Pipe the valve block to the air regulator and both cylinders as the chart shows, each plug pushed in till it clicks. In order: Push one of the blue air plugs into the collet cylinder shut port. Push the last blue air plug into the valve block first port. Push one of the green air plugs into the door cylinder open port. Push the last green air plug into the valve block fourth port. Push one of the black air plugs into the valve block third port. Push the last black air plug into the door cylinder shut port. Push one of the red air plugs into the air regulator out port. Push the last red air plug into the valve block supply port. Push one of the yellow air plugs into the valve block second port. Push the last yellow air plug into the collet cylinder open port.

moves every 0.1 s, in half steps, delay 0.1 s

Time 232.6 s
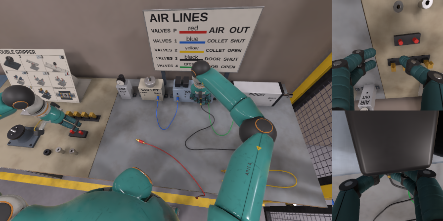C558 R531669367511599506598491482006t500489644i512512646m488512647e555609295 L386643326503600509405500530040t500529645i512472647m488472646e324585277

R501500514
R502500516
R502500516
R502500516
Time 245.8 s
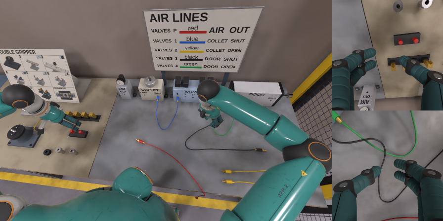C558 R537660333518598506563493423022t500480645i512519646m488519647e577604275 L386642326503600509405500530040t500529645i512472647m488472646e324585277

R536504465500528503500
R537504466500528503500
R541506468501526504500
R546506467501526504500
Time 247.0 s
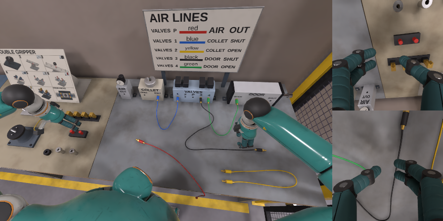C558 R569665310509600499505498400022t500480645i512519646m488519647e592596241 L386642326503600509405500530040t500529645i512472647m488472646e324585277

R559512478500522503500
R555512480501516502500 L500500500
R547512482501510502500
R539510485
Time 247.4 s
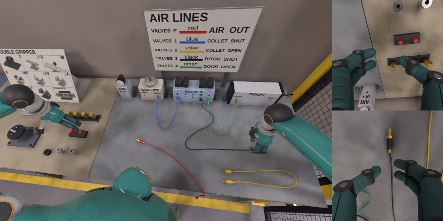C558 R581668305507600498490499400022t500480645i512519646m488519647e592593235 L386642326503600509405500530040t500529645i512472647m488472646e324585277

R530508490
R522506493
R512504496
hold
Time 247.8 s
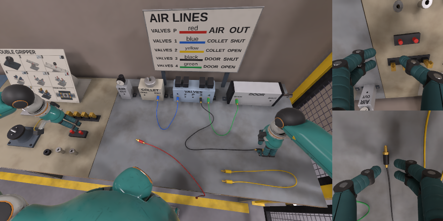C558 R587670303507600498489498401022t500480645i512519646m488519647e592592233 L386642326503600509405500530040t500529645i512472647m488472646e324585277

R500500500
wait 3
R498502501
R498504501
hold
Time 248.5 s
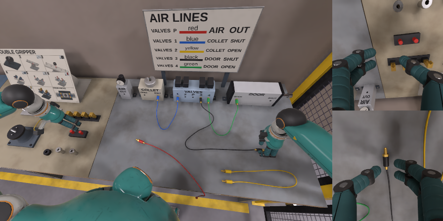C558 R587670303507600498489499401022t500480645i512519646m488519647e592592233 L386642326503600509405500530040t500529645i512472647m488472646e324585277

hold
hold
R501506502500502500500
R501512502500504500500
R501516502500506500500
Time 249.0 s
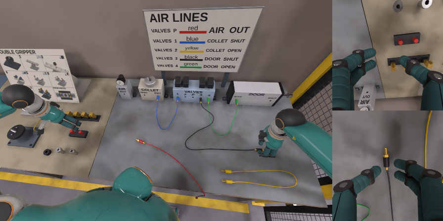C558 R588671303507600498488499401022t500480645i512519646m488519647e592593233 L386642326503600509405500530040t500529645i512472647m488472646e324585277

R502516503500508500500
R501518502500506500500
R501520502500504500500
R500518500
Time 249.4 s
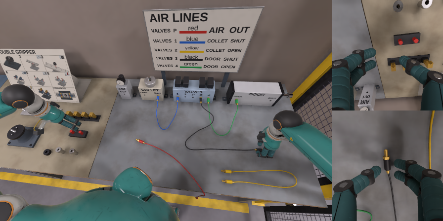C558 R588675304506600497484498401022t500480645i512519646m488519647e593595234 L386642326503600509405500530040t500529645i512472647m488472646e324585277

R500518500
R500516500
R500514500
hold
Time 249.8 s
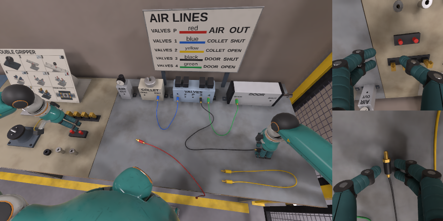C558 R588678304506600497483499401022t500480645i512519646m488519647e593596235 L386642326503600509405500530040t500529645i512472647m488472646e324585277

hold
Rt500504500i500496500m500496500
Rt500505500i500495500
hold
Rt500505500i500495500m500495500
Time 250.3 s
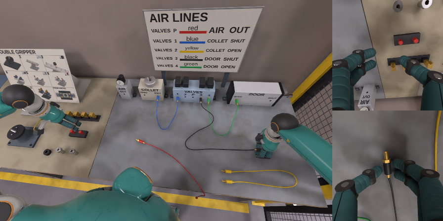C558 R588679304506600497483498401017t500483645i512516647m488518647e593597235 L386642326503600509405500530040t500529645i512472647m488472646e324585277

R500504500t500505500i500495500m500495500
Rt500505500i500495500m500495500
Rt500501500i500499500m500494500
Rt500499500
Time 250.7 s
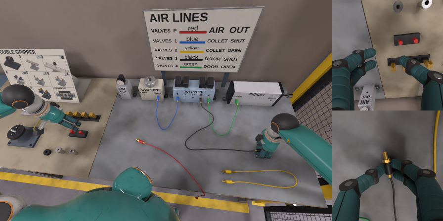C558 R588678303506600497483498401011t500487646i512512647m488517647e593596235 L385642326503600509405500530040t500529645i512472647m488472646e324585277

Ri500500499m500493499
Rm500493499
Rm500492499
hold
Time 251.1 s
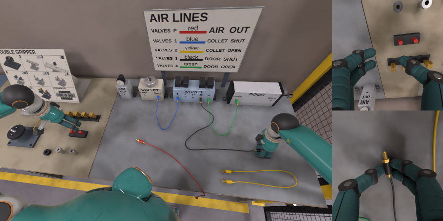C558 R588678303506600497484498401011t500486646i512513647m488515647e593596235 L385642326503600509405500530040t500529645i512472647m488472646e324585277

Rm500493499
Rm500492499
hold
Rt500502499m500497499
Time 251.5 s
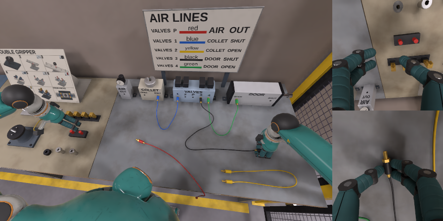C558 R588678303506600497484498401010t500485646i512513646m488513648e593596235 L385642326503600509405500530040t500529645i512472647m488472646e324585277

Rt500505498i500498499m500495498
Rt500508497i500495499m500493497
Rt500508497i500494498m500491497
hold
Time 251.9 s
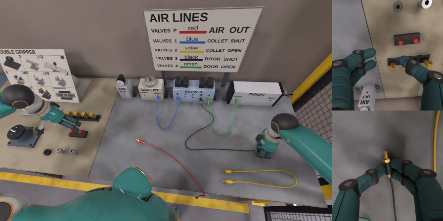C558 R588678303506600497483498401007t500488645i512512646m488513647e593596235 L385642326503600509405500530040t500529645i512472647m488472646e324585277

hold
R501498502
R501492502
R501488502t500505498i500496499m500494498
